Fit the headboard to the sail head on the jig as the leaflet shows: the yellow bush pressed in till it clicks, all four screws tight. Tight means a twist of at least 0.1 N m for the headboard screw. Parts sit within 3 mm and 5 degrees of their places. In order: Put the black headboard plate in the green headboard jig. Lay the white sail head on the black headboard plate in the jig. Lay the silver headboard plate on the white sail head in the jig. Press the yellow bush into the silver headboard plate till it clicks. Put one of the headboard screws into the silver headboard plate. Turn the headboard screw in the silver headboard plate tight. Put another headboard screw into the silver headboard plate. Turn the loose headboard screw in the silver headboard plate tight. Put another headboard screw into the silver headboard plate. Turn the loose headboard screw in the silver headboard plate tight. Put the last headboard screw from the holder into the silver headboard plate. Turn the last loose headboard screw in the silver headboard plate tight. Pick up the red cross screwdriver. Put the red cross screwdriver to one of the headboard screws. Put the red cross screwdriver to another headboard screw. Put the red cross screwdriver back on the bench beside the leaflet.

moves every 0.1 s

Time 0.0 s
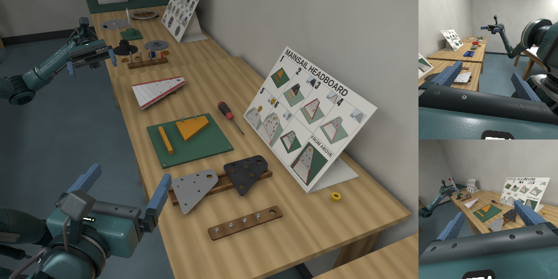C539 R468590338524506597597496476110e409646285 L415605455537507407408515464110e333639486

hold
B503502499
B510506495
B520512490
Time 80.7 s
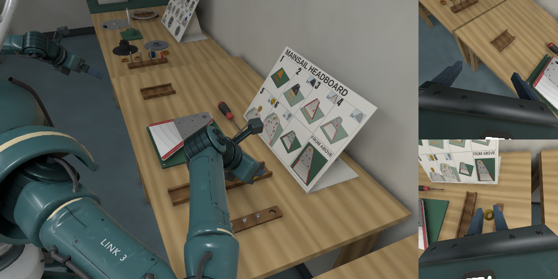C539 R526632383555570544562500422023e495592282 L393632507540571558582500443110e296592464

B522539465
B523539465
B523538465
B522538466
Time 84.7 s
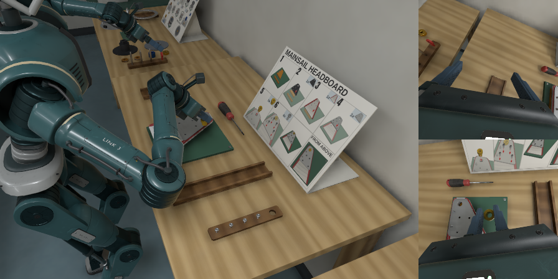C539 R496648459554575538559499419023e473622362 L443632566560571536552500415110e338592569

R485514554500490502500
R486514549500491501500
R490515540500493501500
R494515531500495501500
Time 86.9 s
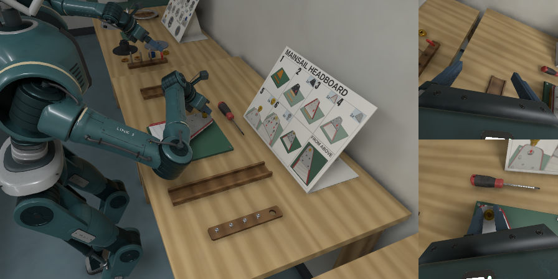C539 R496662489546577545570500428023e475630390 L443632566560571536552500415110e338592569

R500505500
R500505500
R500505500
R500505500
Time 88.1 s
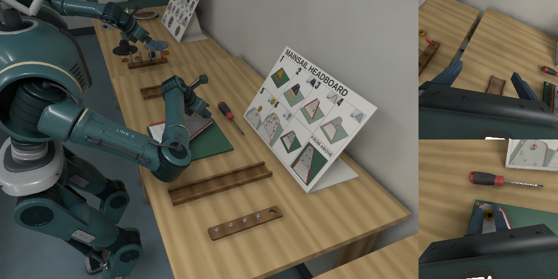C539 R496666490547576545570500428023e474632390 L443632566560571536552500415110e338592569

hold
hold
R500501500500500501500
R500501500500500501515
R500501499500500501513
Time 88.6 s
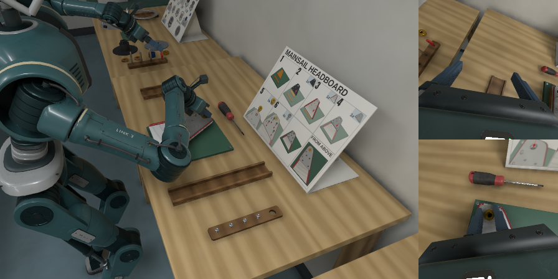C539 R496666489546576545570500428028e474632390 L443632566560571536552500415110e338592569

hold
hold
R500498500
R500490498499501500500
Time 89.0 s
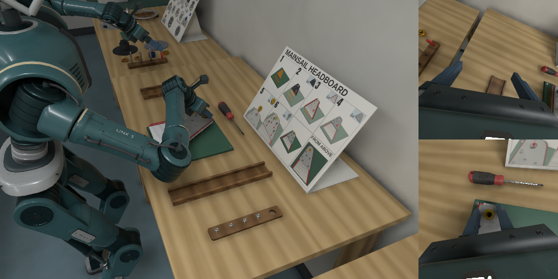C539 R496665489546577545570500428036e474632389 L443632566560571536552500415110e338592569

R501482492499502501486
R502483480499505503500
R503489466499509506500
R504496452498512509500
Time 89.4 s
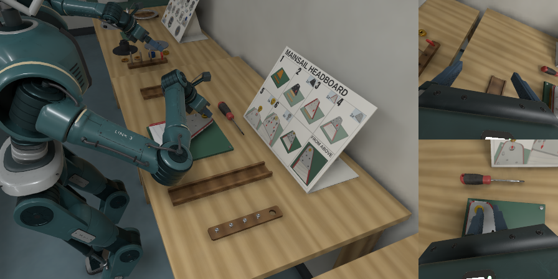C539 R497659478545580539562503422022e475629384 L443632566560571536552499415110e338592569

R504500441498515510500
R504501435497516511500
R504502432497517512500
R504502432497517512500
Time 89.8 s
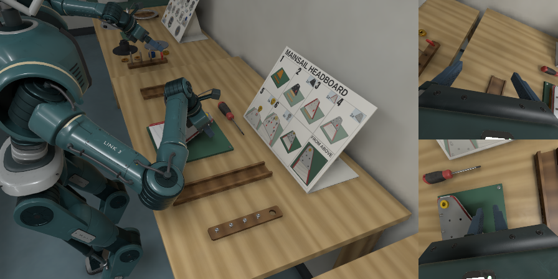C539 R499659449539589526540509409022e472626364 L443632566560571536552499415110e338592569

R504502432497517512500e484481452
R503502432497517512500
R503501432497517512500
R503501433496517512500
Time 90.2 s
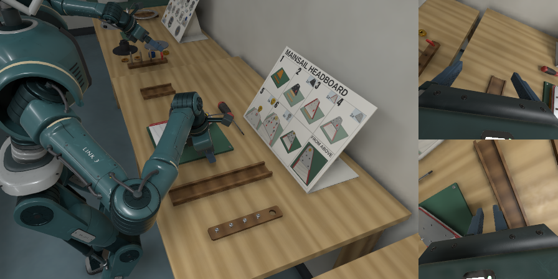C539 R501660419527595513514510401022e464617343 L443632566560571536552499415110e338592569

R503501433496517512500
R503501433497517512500
R503500434497517511500
R503500437497516511500
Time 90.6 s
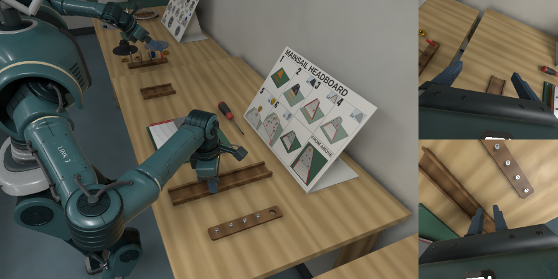C539 R502660390512599504486506401022e452605328 L443632566560571536552499415110e338592569

R503501441497515510500
R502505450498513509500
R502509462498510507500
R501513476498506504500
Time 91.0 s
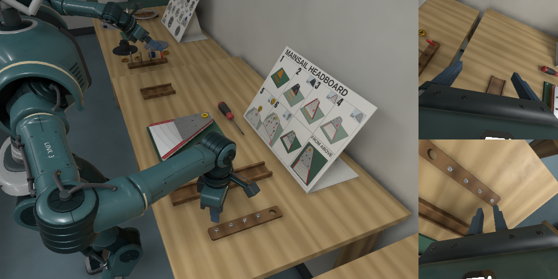C539 R503663370500600500468500405022e446598323 L443632566560571536552500415110e338592569

R500515488499503502500
R500510495
hold
hold
hold
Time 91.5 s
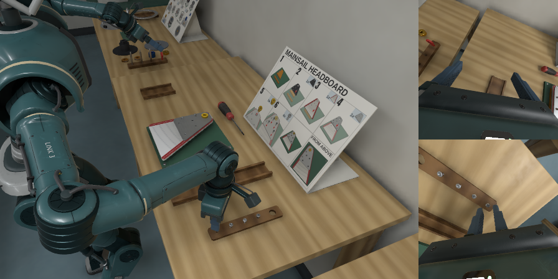C539 R503666368499600500467499406022e445598323 L443632566560571536552500415110e338592569

R500509501
R499517501501500499500
R499518501
R499513500
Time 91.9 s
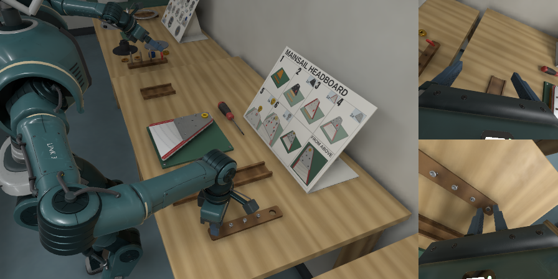C539 R503672369500600500467500406022e446599323 L443632566560571536552500415110e338592569

R500507500
R500502500500500500478
hold
R500500500
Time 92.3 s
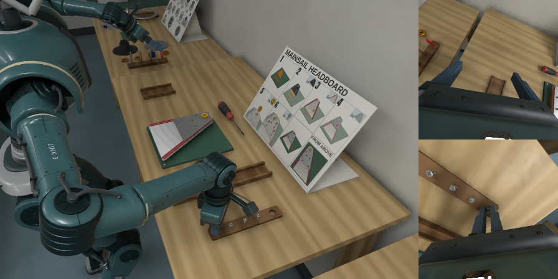C539 R503674368500600500467500406010e446600323 L443632566560571536552500415110e338592569

hold
hold
hold
R500489500
R500477500
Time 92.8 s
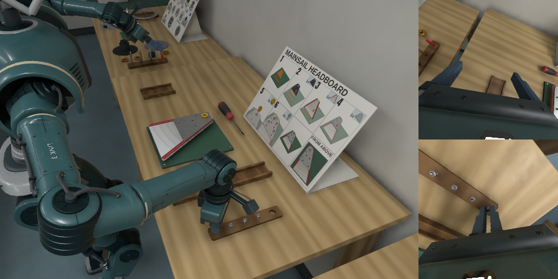C539 R503670368500600500467500406010e446599323 L443632566560571536552500415110e338592569

R500469501500499500500
R500467503500497500500
R499473506500491500500
R497483511500484500500
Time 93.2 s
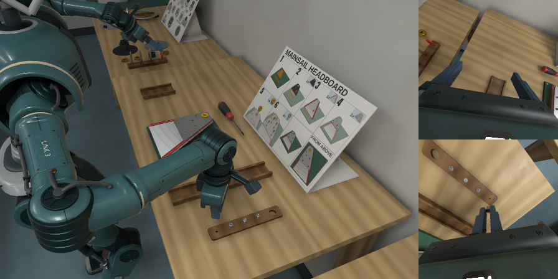C539 R503658370500600500477501403010e445596322 L443632566560571536552500415110e338592569

R496492516500476500500
R495497521500470500500
R494500523500465500500
R493501525500462500500
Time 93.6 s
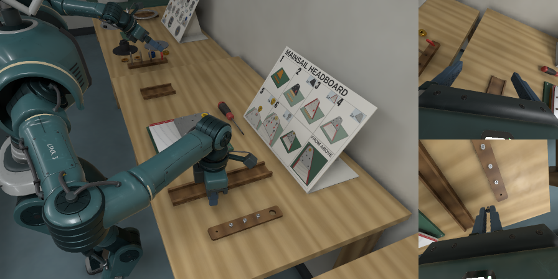C539 R500657380500600500524500403010e448600324 L443632566560571536552500415110e338592569

R493500526500462500500
R493500527500462500500e513510510
R493501526500461500500
R493500526500461500500
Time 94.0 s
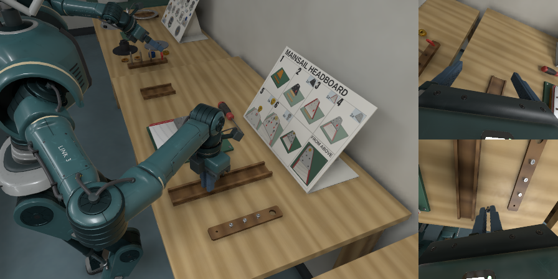C539 R497657391500600500575500433010e453605329 L443632566560571536552500415110e338592569

R492500526500462501500
R492500526500461501500
R493500526501461500500
R493500526501461500500
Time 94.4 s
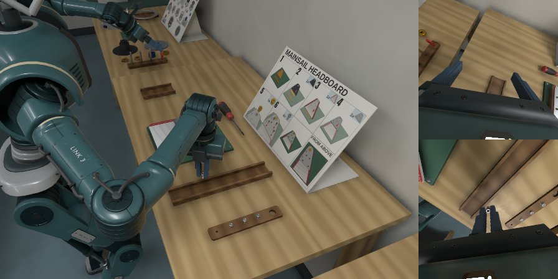C539 R494656403500600500599500487010e459610335 L443632566560571536552500415110e338592569

R493501526500462500500
R493500526500462500500
R493500526500461500500
R493500526501461500500
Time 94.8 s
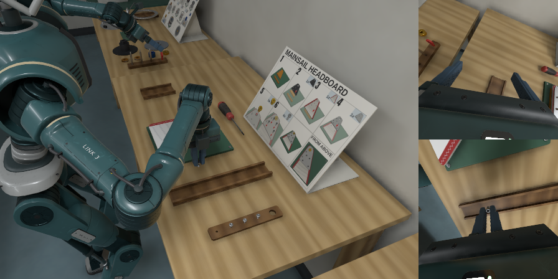C539 R490657415500600500589500545010e465614344 L443632566560571536552500415110e338592569

R493500526501461500500
R494500526501461500500
R493501526500461500500
R493500527500461500500
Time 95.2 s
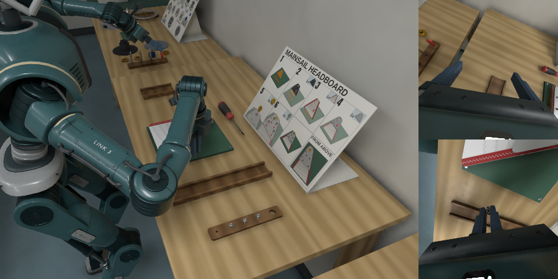C539 R487657426500600500549500587010e471617353 L443632566560571536552500415110e338592569

R493500526500462500500
R493500526501462500500e511498521
R493500527501461500500e513490521
R493500527501461500500e512490523
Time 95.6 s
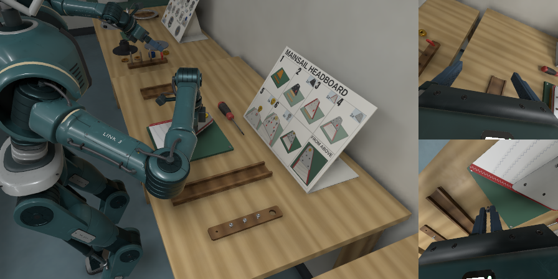C539 R484657438500600500492500600010e476615363 L443632566560571536552500415110e338592569

R493500526500461501500
R493500525500461500500
R493500526501461500500
R493500526501462500500
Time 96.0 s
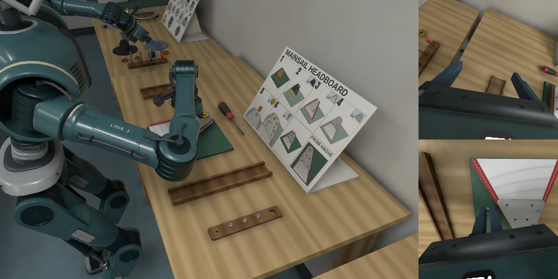C539 R481657450499600500437500578010e480614374 L443632566560571536552500415110e338592569

R493500524501464500500
R494500522501467500500
R495503519500473500500
R496507515500478500500
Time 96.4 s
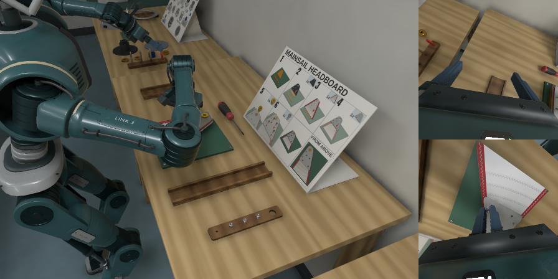C539 R478658459499600499409499541010e482613384 L443632566560571536552500415110e338592569

R497511510501485500500
R498514505501492500500
R499510502
hold
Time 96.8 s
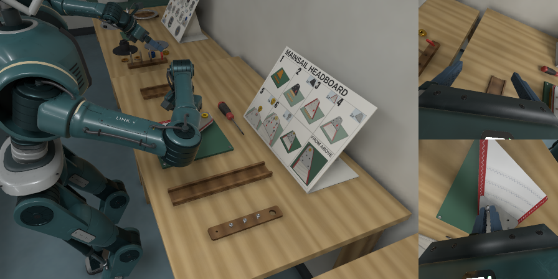C539 R478662461499600500405499531010e481615386 L443632566560571536552500415110e338592569

hold
hold
R500502500
R501505501
R501506501
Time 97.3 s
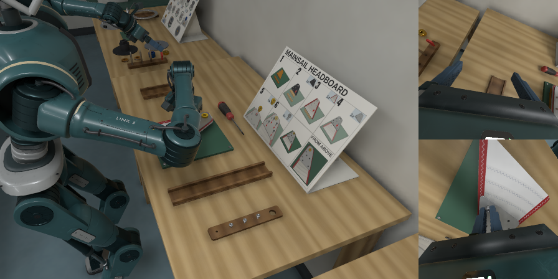C539 R478664461499600500405499531010e481615386 L443632566560571536552500415110e338592569

R500505500
R499505500
R500505500
R500506500
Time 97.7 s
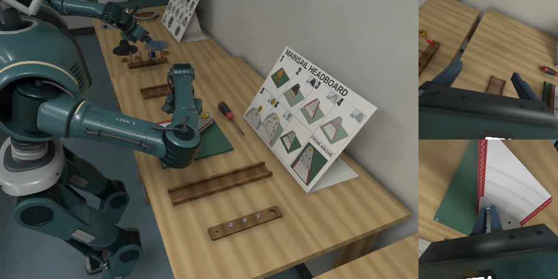C539 R478666461499600500405499531010e481616386 L443632566560571536552500415110e338592569

R500506500
R500505500
R499505499
R500500500
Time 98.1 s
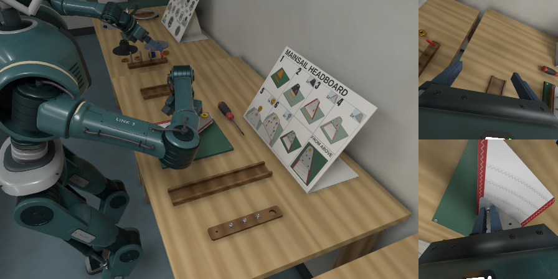C539 R478667461500600501405499531010e481617386 L443632566560571536552500415110e338592569

hold
hold
hold
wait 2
R500500499499517500500
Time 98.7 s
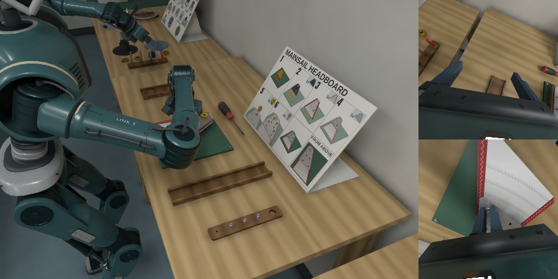C539 R478667461499600500406499534010e481617386 L443632566560571536552500415110e338592569

R500500499499536500500
R500500499499548500500
R500500499499554500500
R499500499499558500500
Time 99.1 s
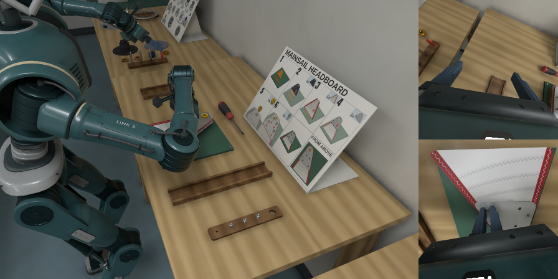C539 R478667461499600500455500589010e480619386 L443632566560571536552500415110e338592569

R500500500499559500500e495513502
R500500500499559500500
R500500500499559500500e498505501
R500500500499559500500e500500500
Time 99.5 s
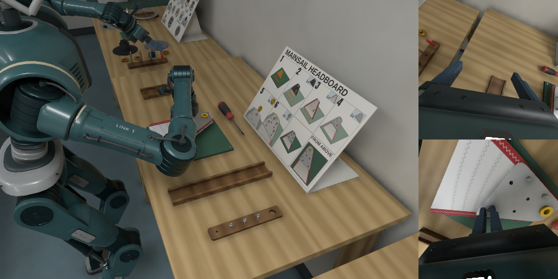C539 R478667461499600500542501591010e478624387 L443632566560571536552500415110e338592569

R500500500499558500500
R500500500499558500500e501498500
R500500500499559500500
R500500500499559500500e500499500
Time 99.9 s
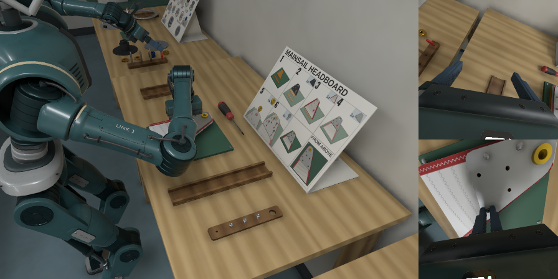C539 R478667461499600499597501524010e478624387 L443632566560571536552500415110e338592569

R500500500499559500500e500499500
R500500500499559500500
R500500500499559500500e501499500
R500500500499559500500
